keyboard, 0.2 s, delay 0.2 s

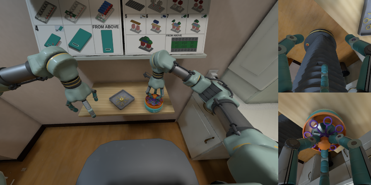R 100 430 411, 1 100 -1, 97 -1 25, 24, tips 0 -20 146, 17 9 145, -18 11 146. L -249 373 276, 0 100 0, 31 0 95, 99, tips 0 58 147, 50 -29 147, -50 -29 147. Base. Head -3 44. Camera 534, 0 70 72, 100 0 0

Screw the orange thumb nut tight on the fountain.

R> f1 i1 e17 x15 thumb 0 1 -1 index -3 -2 -2 middle 2 -2 -2
